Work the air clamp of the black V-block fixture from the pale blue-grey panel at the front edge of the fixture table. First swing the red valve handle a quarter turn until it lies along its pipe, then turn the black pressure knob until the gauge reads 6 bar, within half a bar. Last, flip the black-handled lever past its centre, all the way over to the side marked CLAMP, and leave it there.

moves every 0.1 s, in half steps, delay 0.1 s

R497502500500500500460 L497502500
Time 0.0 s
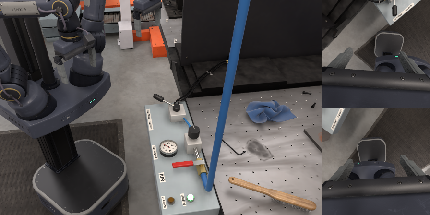C542 R435638447500600500441500420110e357585452 L488635516500600500440500420110e438587575

R513510488499498499460
R536522466497494494460
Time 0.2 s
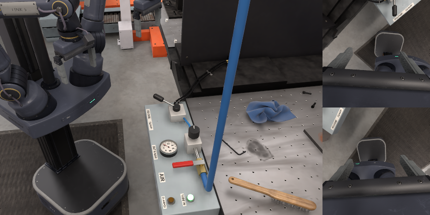C542 R435638447500600500441500419110e357585452 L488635516500600500440500420110e438587575

R560534447496490490460
R574540436496486487460
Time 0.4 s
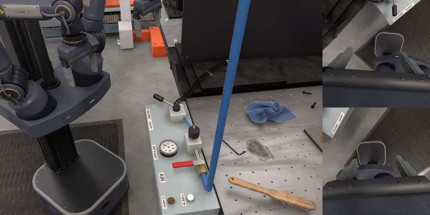C542 R440640442502600499443501418081e360585452 L488634516500600500441500420110e438587575

R581552432495482486460
R581546432493480484460
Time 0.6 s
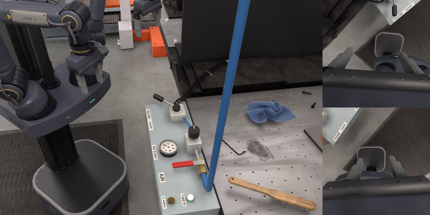C542 R448645435507600498448502415053e366585451 L488635516500600500440500420110e438587575

R581546432492480483460
R583546430493480481469
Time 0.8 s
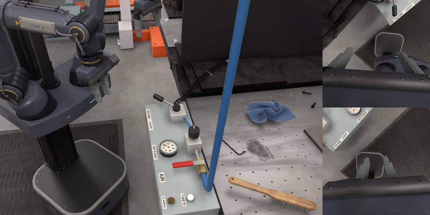C542 R457650427512599496454502411024e372587450 L488635516500600500441500420110e438587575

R581546434493480481500
R584548435492478480500
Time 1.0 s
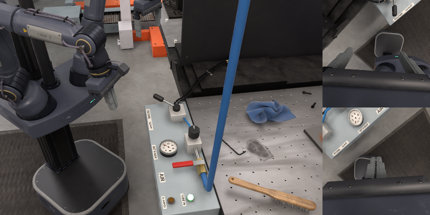C542 R466655420519598496461503408000e379589448 L488635516500600500440500420110e438587575

R582548439493478481500
R582552439493480481500
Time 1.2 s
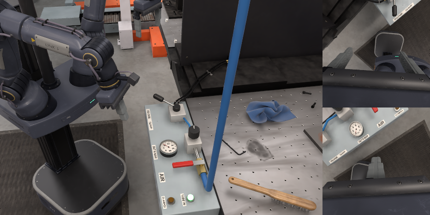C542 R473658415524597495467503406000e386592445 L488635516500600500440500420110e438587575

R581554440492482483500
R582556442492482483500
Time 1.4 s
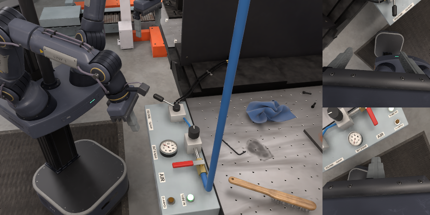C542 R484665407532595495476503403000e392596441 L488635516500600500440500420110e438588575

R581560449495482483500
R581566451495484486500
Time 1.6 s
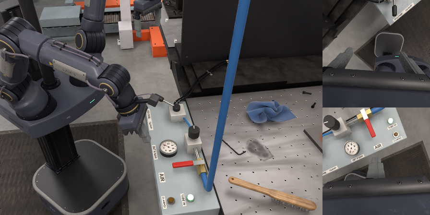C542 R493671400537593495483501402000e399602436 L488635516500600500440500420110e438588575

R578570457495488489500
R576578467497494491500
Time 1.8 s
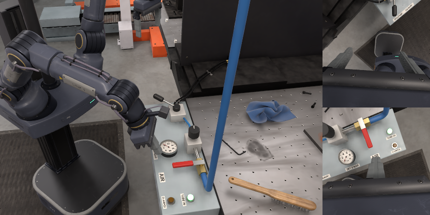C542 R499676396540591495487501401000e406609432 L488635516500600500440500420110e438588575

R564580478499498496500
R553578492
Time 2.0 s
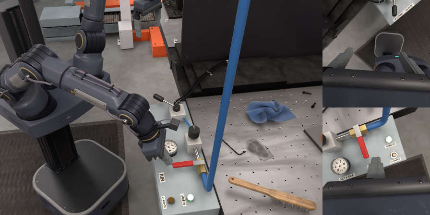C542 R510687392543590496490500400000e413618429 L488635516500600500440500420110e437588575

R538566503
R525554509
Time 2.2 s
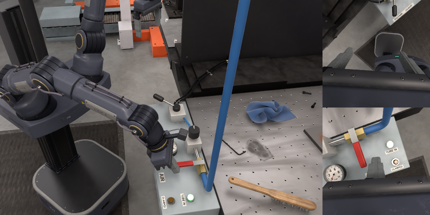C542 R515694391543590496490500400000e419627428 L489635516500600500440500420110e437588575

R513534507
R503514503
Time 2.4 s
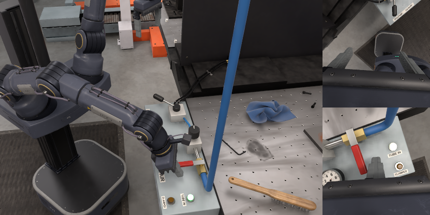C542 R517700392543590496490500400000e422632428 L488635516500600500440500420110e437588575

hold
hold
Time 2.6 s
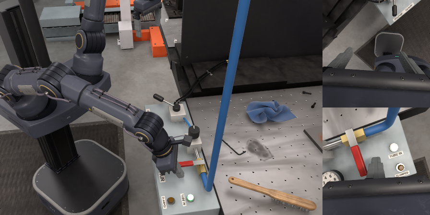C542 R518700392543590496490500400000e423633428 L488635516500600500440500420110e437588575

R499500501
hold
R498500504
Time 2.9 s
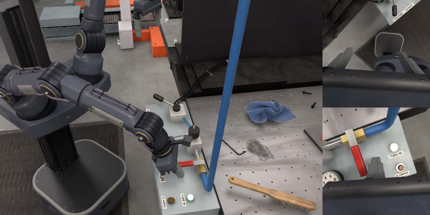C542 R518700392543590495490500400000e423633428 L488635516500600500440500420110e437588575

R497500517
R496500531
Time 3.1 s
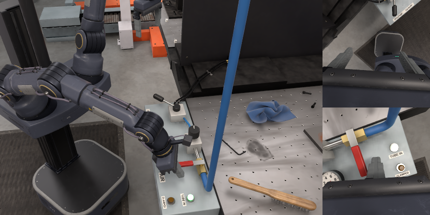C542 R518700393543590495490500400000e423633428 L488635516500600500440500420110e437588575

R494500544
R494500549
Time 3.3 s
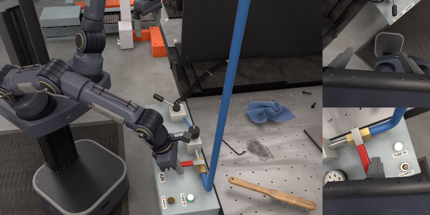C542 R517700396544590495490499401000e422630429 L488635516500600500440500420110e437588575

R500500561
R507500565
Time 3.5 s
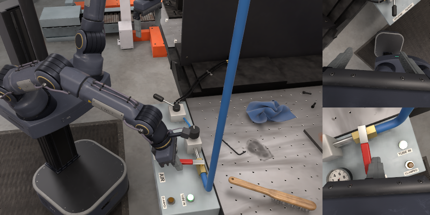C542 R517700401543590495490499401000e421627431 L488635516500600500440500420110e437588575

R518498566
R531498565
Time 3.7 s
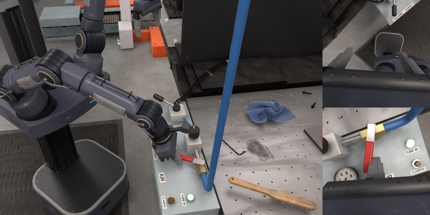C542 R517700406543590494489499401000e421625434 L488635516500600500440500420110e437588575

R541498558
R544498547
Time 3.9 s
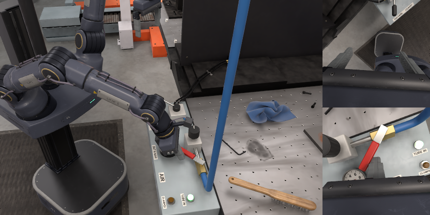C542 R520700412543590495490499401000e423625437 L488635516500600500441500420110e437588575

R544498532
R539498524
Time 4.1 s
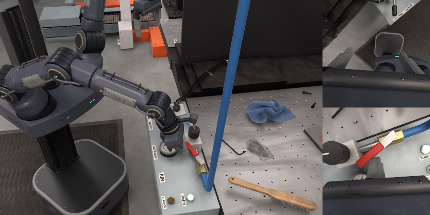C542 R524700416542590495490499401000e426627440 L488635516500600500441500420110e437588575

R532498514
R527498511
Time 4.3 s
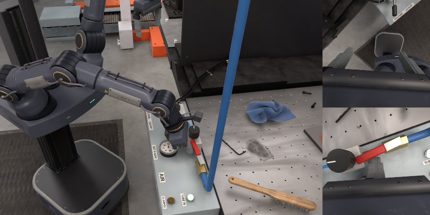C542 R528700417542591495490499401000e429630441 L488635516500600500441500420110e438588575

hold
hold
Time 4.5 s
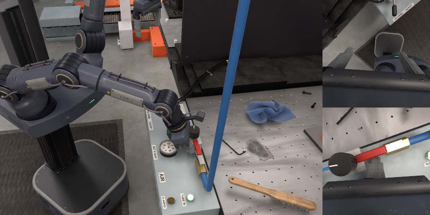C542 R529700418541591495490499401000e430633442 L488635516500600500440500420110e438587575

hold
L500502503
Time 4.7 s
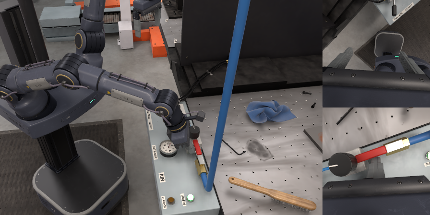C542 R529700418541591495490499401000e431634442 L488635516500600500440500420110e438587575

hold
hold
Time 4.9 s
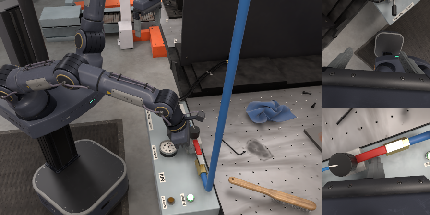C542 R529700418541591495490499401000e431634442 L488635516500600500440500420110e438587575

hold
hold
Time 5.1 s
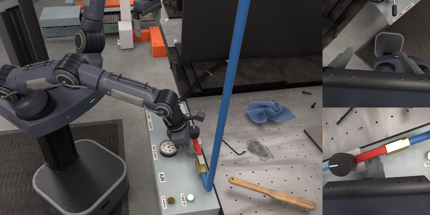C542 R529700418541591495490499401000e431634442 L488635516500600500441500420110e438587575

hold
hold
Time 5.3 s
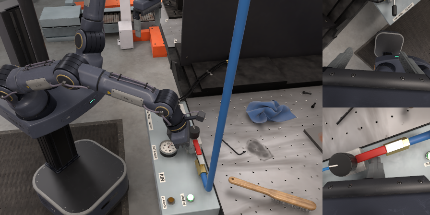C542 R529700418541591495490499401000e431634442 L488635516500600500441500420110e438587575

hold
hold
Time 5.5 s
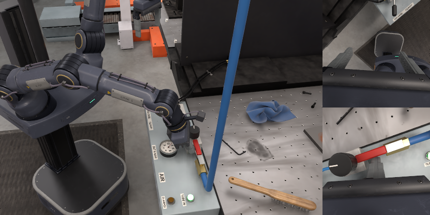C542 R529700418541591495490499401000e431634442 L488635516500600500441500420110e438587575

R496468504500500494540 L512514472499496496460
R473438501500500494540 L523524440497492494460
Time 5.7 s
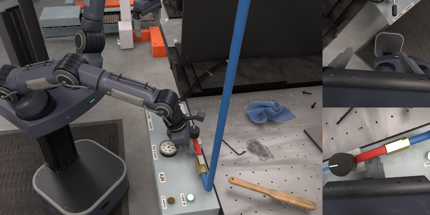C542 R529700418541591495490499401000e431634442 L489635516500600500441500419110e438587575

R447412490500502494540 L528532419497488491460
R420420479500504497540 L528536410495484489500
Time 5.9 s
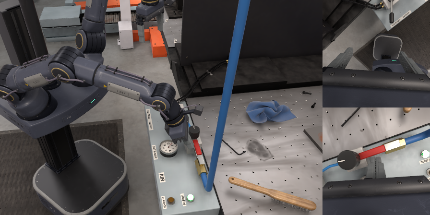C542 R526692418543590495490499401008e428627442 L492638508502600499444501417102e441587571

R409428468501512499540 L534540402495482486470
R402442460500520500540 L535540401495480486500
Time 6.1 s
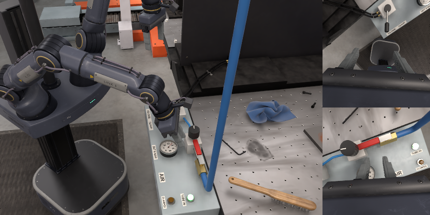C542 R517684415544590494487499401036e420617441 L496642498507600498449501414073e445587565

R402452458500524500540e426432509 L538540403495480486500
R399456455501526501540 L541542406493480484500
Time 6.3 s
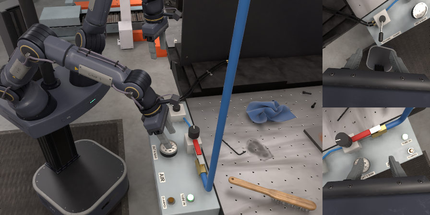C542 R506678411543590490479499402065e411608441 L500646487512599497456503410065e450588557

R398466456501526501538 L539542408493478484500
R395472453500524500500 L539544408493478484500
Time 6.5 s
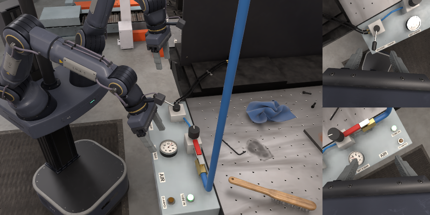C542 R496673406542590487470500405094e403602442 L504650478517598497463503407065e453590549

R401480456500520500500 L539546408493480484500
R416486464500516503500 L539548411493480484500
